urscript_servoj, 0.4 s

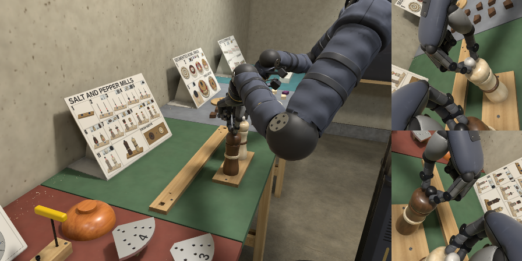R joints 31 34 -62 120 31 -67 22, 403 -29 178, -1 0 -100, 67 75 -1, 11, tips 14 34 124, 25 60 126, 6 59 125, -10 40 62, -21 39 56. L joints 23 43 -51 123 41 -64 5, 397 91 178, 0 2 -100, -58 81 1, 11, tips 16 -33 124, 24 -59 125, 6 -58 125, -10 -40 62, -20 -39 55. Torso joints 884. Base. Camera 120 1014 579, 38 -84 -39, -91 -41 2
servoj([0.5332, 0.6006, -1.0746, 2.1016, 0.5452, -1.1685, 0.3795]) # right
rq_move(227) # right
set_thumb([0.014, 0.034, 0.124]) # right
set_index([0.025, 0.060, 0.126]) # right
set_middle([0.006, 0.059, 0.125]) # right
set_ring([-0.010, 0.040, 0.062]) # right
set_little([-0.021, 0.039, 0.056]) # right
servoj([0.3960, 0.7498, -0.8844, 2.1515, 0.7192, -1.1102, 0.0924]) # left
rq_move(227) # left
set_thumb([0.016, -0.033, 0.124]) # left
set_index([0.024, -0.059, 0.125]) # left
set_middle([0.006, -0.058, 0.125]) # left
set_ring([-0.010, -0.040, 0.062]) # left
set_little([-0.020, -0.039, 0.055]) # left
set_torso([0.884])
set_base([0.000, 0.000, 0.0000])

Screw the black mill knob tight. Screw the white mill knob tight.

servoj([0.3352, 0.3103, -1.0273, 2.1072, -0.1221, -1.6959, 1.0566]) # right
rq_move(255) # right
set_thumb([0.017, 0.048, 0.120]) # right
set_index([0.022, 0.050, 0.123]) # right
set_middle([0.006, 0.053, 0.122]) # right
set_ring([-0.010, 0.040, 0.058]) # right
set_little([-0.021, 0.039, 0.053]) # right
servoj([0.6693, 0.7162, -1.0222, 1.8599, 1.4305, -1.2231, -0.9444]) # left
rq_move(255) # left
set_thumb([0.016, -0.046, 0.120]) # left
set_index([0.022, -0.052, 0.123]) # left
set_middle([0.006, -0.052, 0.123]) # left
set_ring([-0.010, -0.040, 0.059]) # left
set_little([-0.021, -0.040, 0.052]) # left
set_torso([0.885])
set_base([0.000, 0.000, -0.0004])
